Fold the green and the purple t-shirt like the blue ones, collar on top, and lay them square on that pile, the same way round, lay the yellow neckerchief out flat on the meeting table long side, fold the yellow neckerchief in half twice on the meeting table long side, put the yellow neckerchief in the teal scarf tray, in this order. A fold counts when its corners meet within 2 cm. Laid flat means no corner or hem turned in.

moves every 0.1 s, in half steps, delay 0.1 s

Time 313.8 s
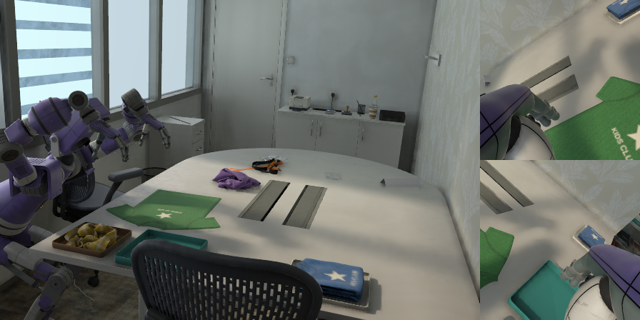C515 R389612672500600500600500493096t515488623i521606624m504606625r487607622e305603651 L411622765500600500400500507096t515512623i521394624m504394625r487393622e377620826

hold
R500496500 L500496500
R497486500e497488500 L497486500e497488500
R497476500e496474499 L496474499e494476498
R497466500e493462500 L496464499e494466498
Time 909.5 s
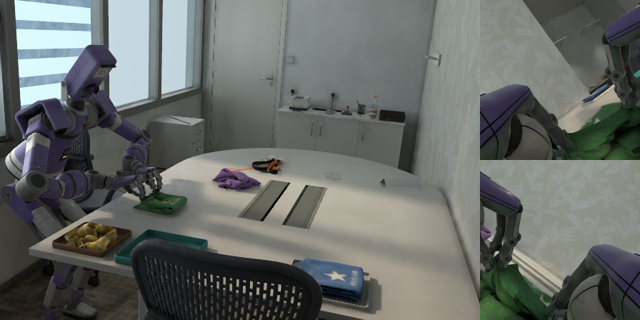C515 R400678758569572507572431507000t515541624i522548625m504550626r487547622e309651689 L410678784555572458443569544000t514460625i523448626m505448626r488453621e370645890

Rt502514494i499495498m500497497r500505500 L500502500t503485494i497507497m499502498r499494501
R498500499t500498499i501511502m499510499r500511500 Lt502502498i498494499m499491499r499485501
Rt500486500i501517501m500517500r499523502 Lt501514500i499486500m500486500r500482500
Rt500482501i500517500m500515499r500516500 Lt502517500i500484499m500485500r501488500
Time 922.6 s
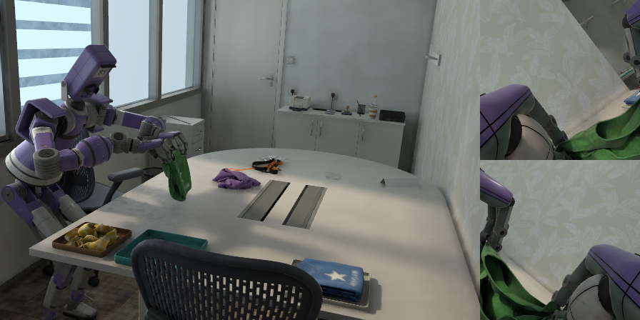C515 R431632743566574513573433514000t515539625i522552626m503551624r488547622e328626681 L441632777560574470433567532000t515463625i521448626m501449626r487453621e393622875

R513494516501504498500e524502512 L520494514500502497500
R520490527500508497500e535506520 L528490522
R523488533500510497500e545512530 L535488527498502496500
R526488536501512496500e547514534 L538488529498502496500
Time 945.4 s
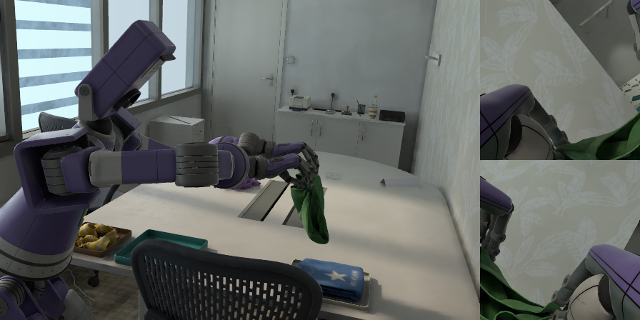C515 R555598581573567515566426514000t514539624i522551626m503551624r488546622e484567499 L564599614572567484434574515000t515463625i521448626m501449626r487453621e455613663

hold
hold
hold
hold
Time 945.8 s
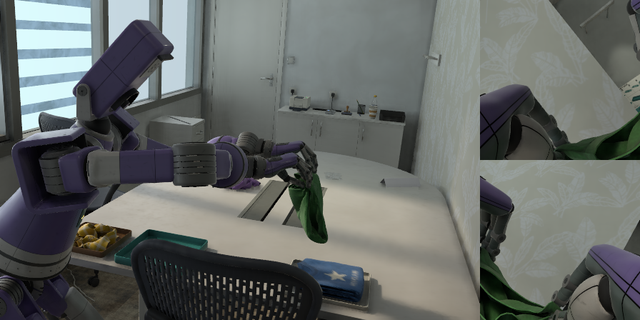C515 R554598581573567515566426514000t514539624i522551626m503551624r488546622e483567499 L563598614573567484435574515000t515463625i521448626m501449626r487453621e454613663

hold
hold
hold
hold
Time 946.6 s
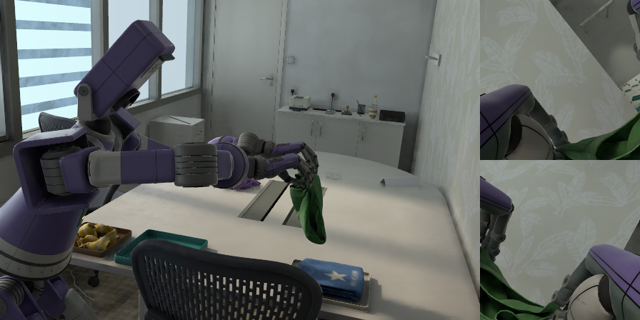C515 R554598581573567515566426514000t514539624i522551626m503551624r488546622e483567499 L563599614572567484434574515000t515463625i521448626m501449626r487453621e454613663

hold
hold
B498500500
B496500501
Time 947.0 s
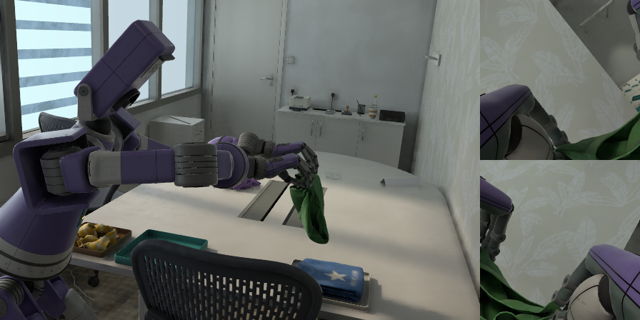C515 R554598581573567515566426514000t514539624i522551626m503551624r488546622e483567499 L564599614572567484434574515000t515463625i521448626m501449626r487453621e454613663

B495500501
B495500501
B501500500
hold
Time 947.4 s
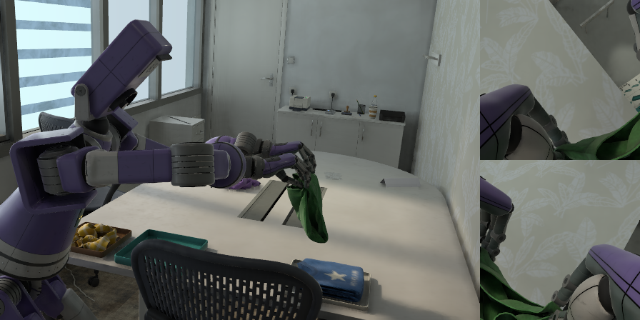C515 R553598581573567515566426514000t514539624i522551626m503551624r488546622e482567499 L562599615573567484434574515000t515463625i521448626m501449626r487453621e452613663

hold
hold
hold
hold
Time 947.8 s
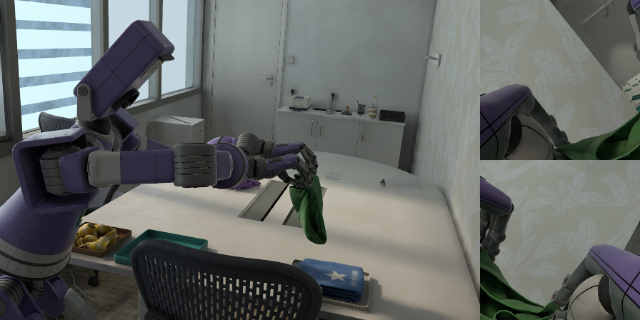C515 R554599581572567515566426514000t514539624i522551626m503551624r488546622e482567499 L563599615572567484434574515000t515463625i521448626m501449626r487453621e453613663

hold
hold
hold
hold
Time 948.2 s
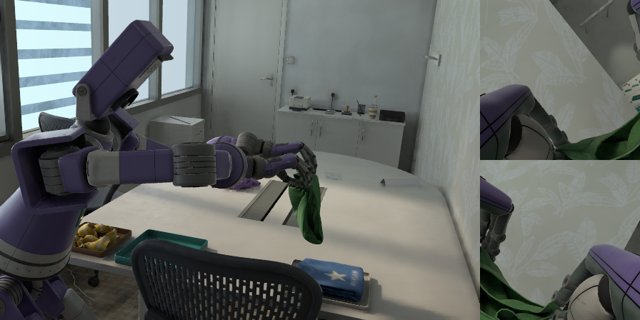C515 R553598581573567515566426514000t514539624i522551626m503551624r488546622e482567499 L562599615572567484434574515000t515463625i521448626m501449626r487453621e453613663

hold
hold
hold
hold
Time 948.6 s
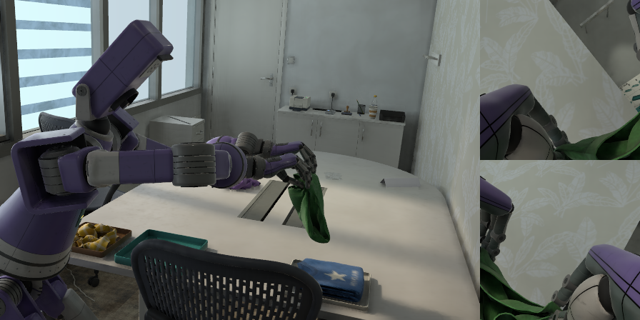C515 R553598581573567515566426514000t514539624i522551626m503551624r488546622e482567499 L562599615572567484434574515000t515463625i521448626m501449626r487453621e453613663

hold
hold
R511502505 L514502505
R525502510 L527502510500498500500
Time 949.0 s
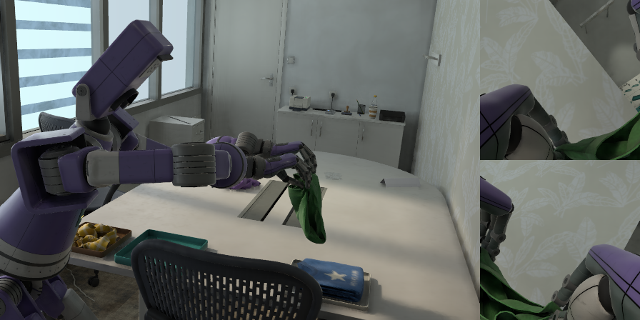C515 R553598581573567515566426514000t514539624i522551626m503551624r488546622e482567499 L562599615572567484434574515000t515463625i521448626m501449626r487453621e453613663

R537506517499498502500 L539504518500496503500
R547512521499496502500 L545508522500496503500
R548514522e506510533 L548510522500496500500
R547514521500498503500 L548516519500494500500
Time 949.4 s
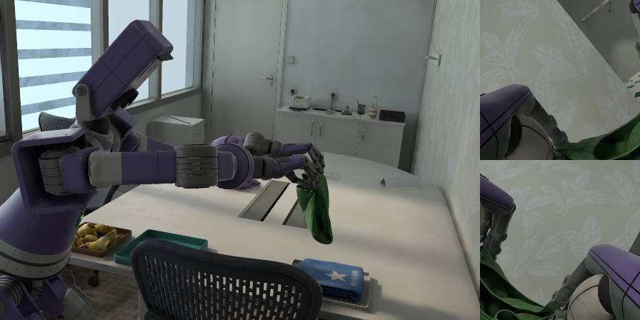C515 R561600585572568516566427515000t514539624i522551626m503551624r488546622e484569504 L570600618572568486433573513000t515463625i521448626m501449626r487453621e457611661

R544516517500498503500 L543520516500494503500
R543520516 L542520513
R539522511500496500500 L539522508500496500500
R537522507499496502500 L536520508500494500500
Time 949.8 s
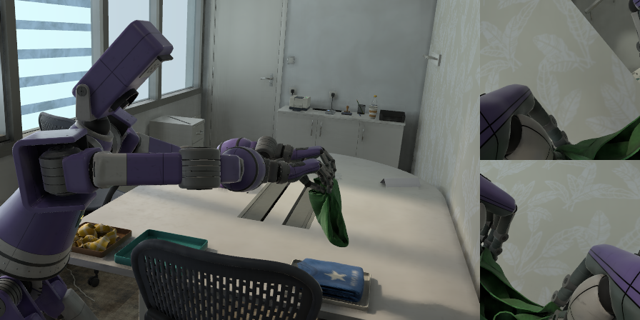C515 R571604588570569517567428516000t514539624i522551626m503551624r488546622e485573512 L580604622571569488432572511000t515463625i521448626m501449626r487453621e462609656

R536524501e502516526 L535522503500496503500
R533528499500498500500e502516526 L536524498500498503500
R530532499499496502500e501524523 L534532497
R530534496e499528522 L531534498500496500500
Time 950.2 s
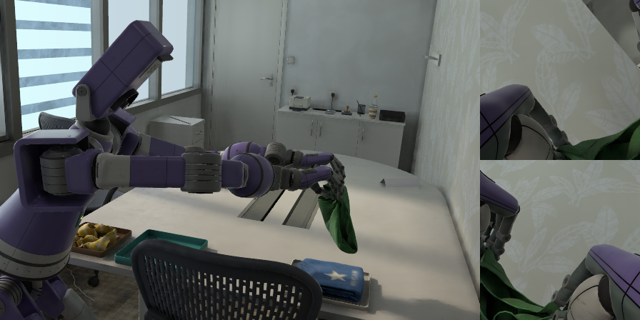C515 R579609589569570518568428518000t514539624i522551626m503551624r488546622e485577517 L588609622570570490430571510000t514463625i521448626m501449626r487453621e467607649

R528540498500498503500 L528540498502496501500
R530542499 L527542500500498503500
R527544500500498500500 L527546500500498503500
R522544501500498500500 L524548500
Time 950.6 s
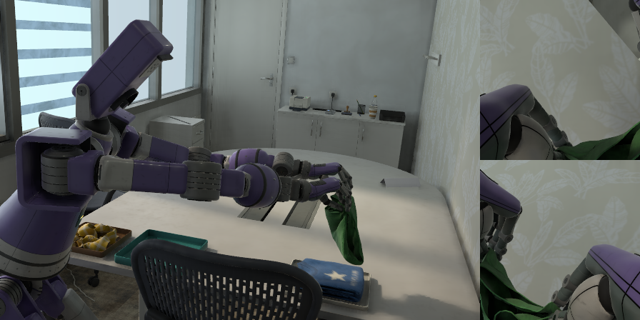C515 R585618589568571519569430519000t514539624i522551626m503551624r488546622e485584523 L595617622570571492429570508000t514463625i521448626m501449626r487453621e471606642

R517540500499498502500 L518542498500498500500
R513528499e492534526 L512530501499498502500
R506516499 L506516502
hold
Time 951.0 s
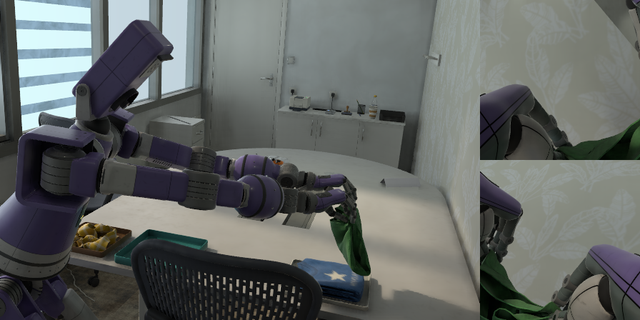C515 R589625589567572519569431520000t514539624i522551626m503551624r488546622e483592530 L599626621569572492429570508000t514463625i521448626m501449626r487453621e475603635

R500498500
hold
hold
hold
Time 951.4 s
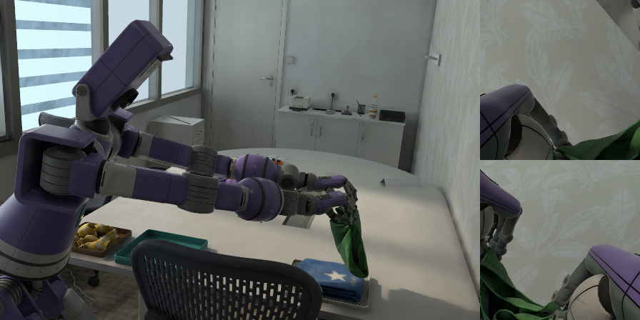C515 R590627589567572519569430520000t514539624i522551626m503551624r488546622e482593530 L599627622569572492428569507000t514463625i521448626m501449626r487453621e475602635

hold
hold
hold
hold
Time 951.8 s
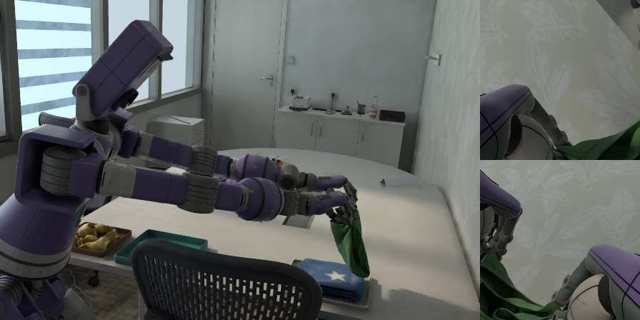C515 R590627589567572519569430520000t514539624i522551626m503551624r488546622e482593530 L599627622569572492428569507000t514463625i521448626m501449626r487453621e475602635

hold
hold
hold
hold
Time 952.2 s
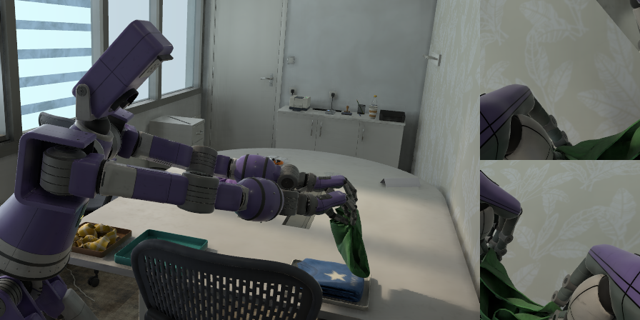C515 R590627589567572519569430520000t514539624i522551626m503551624r488546622e482593530 L599627622569572492428569507000t514463625i521448626m501449626r487453621e475602635

R500510500 L500508500
R499520502 L498518499
R498528503 L498528499
R496534502 L497534500
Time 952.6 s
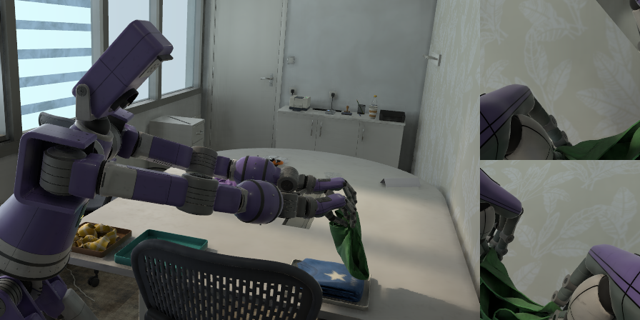C515 R589629589567572519569430520000t514539624i522551626m503551624r488546622e482594531 L599629622569572492428569507000t514463625i521448626m501449626r487453621e475603634

R495534504 L496534502
R493534503 L494534505
R489530502500502500500 L489530505500502500500
R485528504500504500500 L485530504
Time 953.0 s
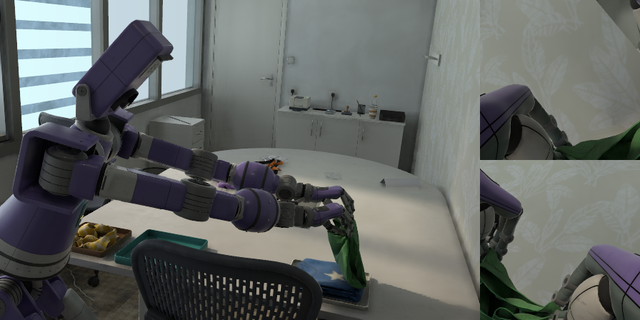C515 R588636589567572519569431520000t514539624i522551626m503551624r488546622e480599534 L598636622569572492428569507000t514463625i521448626m501449626r487453621e475605632

R479528505500506500500 L480530508502504501500
R477528505500506500500 L477526508500506500500
R475528507500504500500e495526487 L474526509
R475528507500504500500e491530489 L474528509500504500500
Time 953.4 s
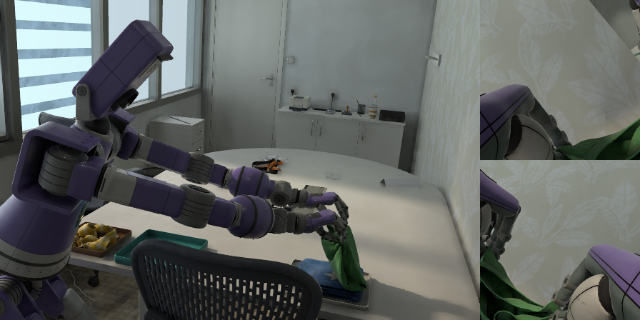C515 R584643591568572517570430517000t514539624i522551626m503551624r488546622e480603532 L593643624569572490429569510000t514463625i521448626m501449626r487453621e472609637

R477526505499504502500e492524494 L477526508502506501500
R478526507499504502500e492518497 L477524505500506503500
R478530507500504503500e494516498 L477528505500506503500
R477528508e494514498 L477528505
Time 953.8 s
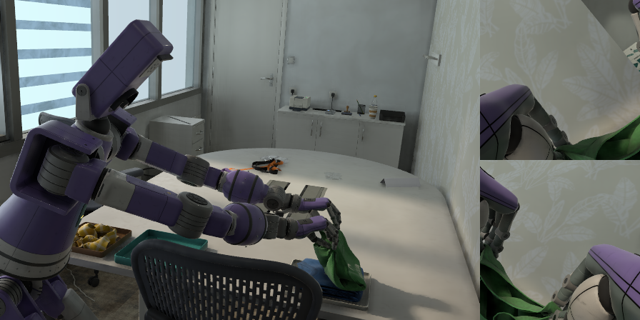C515 R578649592567573514571431515000t514539624i522551626m503551624r488546622e478608531 L588649625567573488428568513000t515463625i521448626m501449626r487453621e468613643

R475524507499504502500 L477526505499504502500
R475524507498504503500 L475526507500506503500
R481520506 L479520505500506503500
R485516504500502503500 L484516506
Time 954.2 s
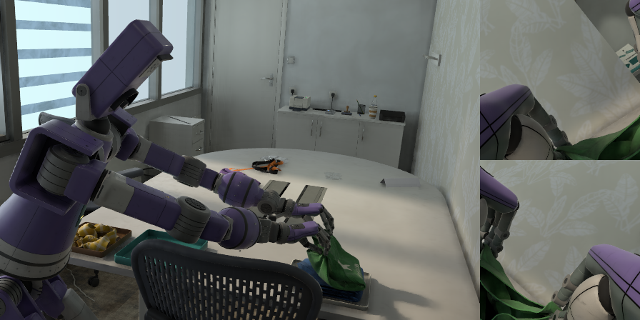C515 R573655594566574512573433514000t514539624i522551626m503551624r488546622e477611531 L583655627566574486428567516000t515463625i521448626m501449626r487453621e464615647

L492508501
R497502500
hold
hold
hold
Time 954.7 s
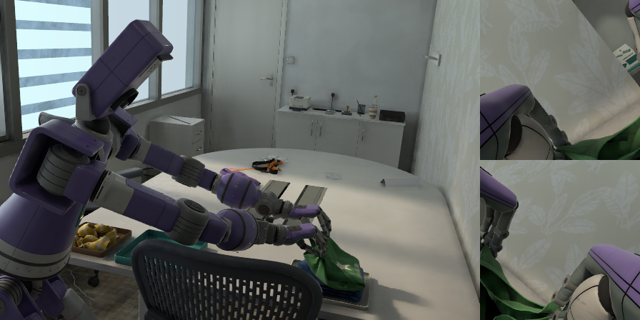C515 R572656594566575512573433513000t514539624i522551626m503551624r488546622e476613530 L581657627565574485428567516000t515463625i521448626m501449626r487453621e463615649

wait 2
R496506502 L496506502500502503500
R490514503499500502500 L490512503
R487522505499502504500 L487520505500504503500
R484526506499502504500 L483526503501506506500
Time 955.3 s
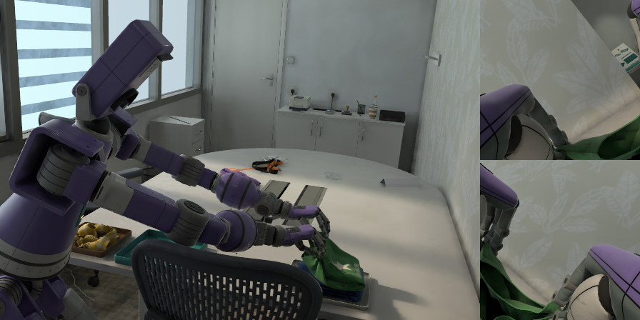C515 R571658594565575512574434513000t514539624i522551626m503551624r488546622e476613530 L581658628564575485427566517000t515463625i521448626m501449626r487453621e463615649

R484528506499502504500 L487526505501506506500
R484528506499502504500 L487530505501504506500
R484530506498502506500 L488530504502504504500
R485528504498502506500 L488528504501504506500
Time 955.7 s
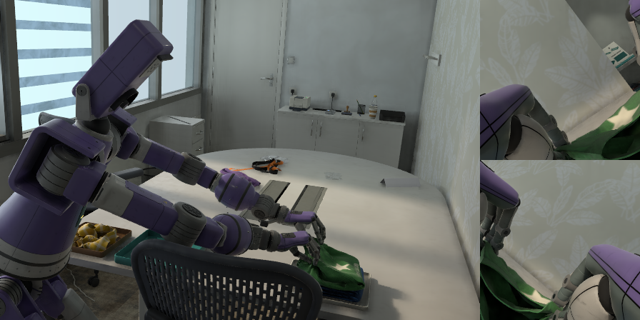C515 R567665596562578510577437512000t514539624i522551626m503551624r488546622e474616532 L577665629561578483425563521000t515463625i521448626m501449626r487453621e463613650

R488528504499502504500 L488528504501504506500
R492530501499502504500 L490530503501504506500
R493524503499500504500 L492526501502504504500
R496518502499500504500 L494516501502502504500
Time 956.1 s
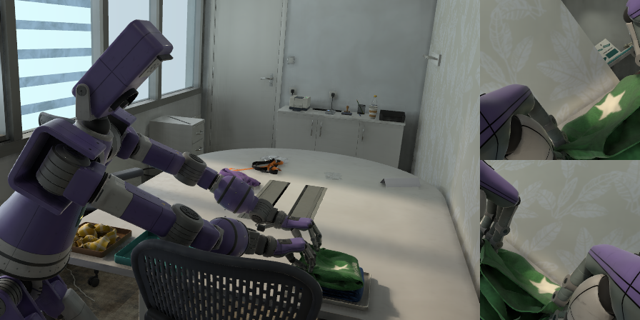C515 R564671596560580509579440512000t514539624i522551626m503551624r488546622e472619535 L574671629557580482424560523000t515463625i521448626m501449626r487453621e464613649

R497510500 L497510500
hold
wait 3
R500502500t504527487i497483492m501496497r500503500 L499500502t504469486i498519491m503509495r500498501
Rt503509495i498498498m501506500r500508500 L497500500t502488494i499503498m502498498r499488502
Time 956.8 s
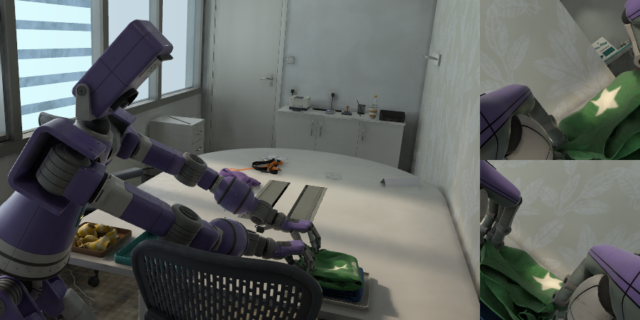C515 R564673596558581509580441512000t514539624i522551626m503551624r488546622e471619536 L574673629556581482423559525000t515463625i521448626m501449626r487453621e464613648

R497500500t501488499i499516500m501518501r499523500 L497502500t501509499i500485500m501483500r499477501
Rt501480500i499520500m500519501r500524500 L497502500t500517500i500484499m501482500r500477500
R498500499t501478502i500521499m500516501 L497500500t500521500i500479498m502483499r501486499
R500500497t500489501i500510499m500507500 Lt500511500i500489499m501491499r501494499
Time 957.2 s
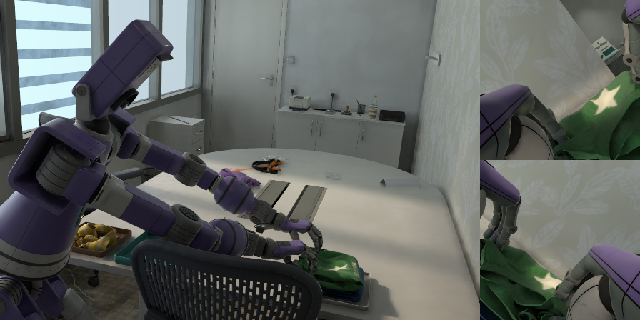C515 R563673596558581509580441512021t515530623i521565626m504567625r487567622e471619536 L573673630556581482423559525019t515470624i521437626m503435626r486432623e464614649

R498500499i500502499m500502500 L499498502t500503500i500495500
Ri500499500 L499500502i500500501m500499500
R496502499t500498500 L499500502
L499500502
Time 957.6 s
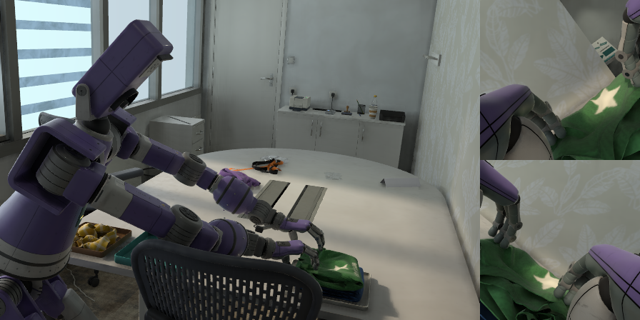C515 R563673596558581509580441512039t515521624i521574625m504574625r488574622e471619535 L573673630556581482423559525040t515481624i521426625m504426625r487426622e463614650

L499500502
hold
Rt501498501
hold
B499500500
R500500500 B491503500
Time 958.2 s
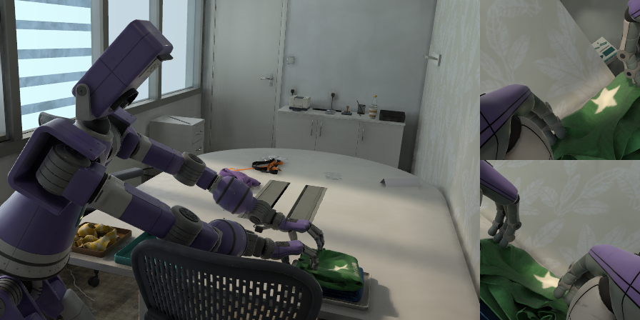C515 R562673596558581509580441512039t515520625i521574625m504574625r488574622e471620535 L572673630556581482423559525039t515480624i521426625m504426625r487426622e463614650

B479507500
B472509500
Rt501495500 B475507500
Rt500499500 B488503500
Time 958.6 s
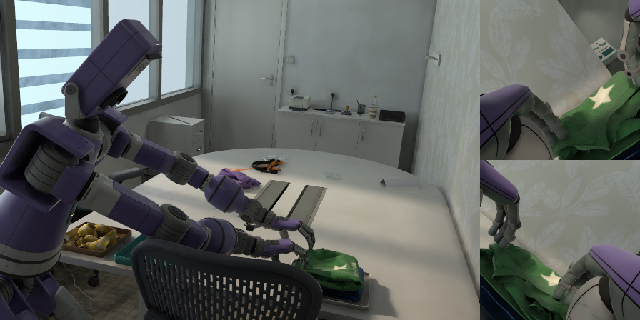C515 R553673599558581509580441512040t515519625i521574625m504574625r488574622e463620537 L563673633556581482423559525039t515480624i521426625m504426625r487426622e456614652

Rt500501499
hold
Rt499501500
hold
